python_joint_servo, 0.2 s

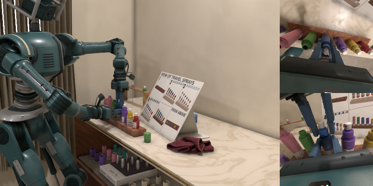R joints 58 12 -112 98 -54 -44 -65, 393 170 84, 55 83 -8, 83 -56 0, 31. L joints 94 47 -106 117 86 -75 -63, 393 169 120, 1 -4 -100, 73 -68 3, 31. Torso joints 414. Base. Camera 957 -1338 497, -28 94 -20, 96 29 0
right.servo_j([1.004, 0.218, -1.960, 1.702, -0.939, -0.776, -1.128])
right.gripper.move(0.031)
left.servo_j([1.638, 0.828, -1.857, 2.048, 1.509, -1.301, -1.105])
left.gripper.move(0.031)
torso.move(0.414)
base.move(0.000, 0.000, 0.000)

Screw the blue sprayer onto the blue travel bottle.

right.servo_j([1.014, 0.221, -1.957, 1.719, -0.918, -0.778, -1.143])
right.gripper.move(0.000)
left.servo_j([1.656, 0.834, -1.862, 2.056, 1.520, -1.302, -0.599])
torso.move(0.409)
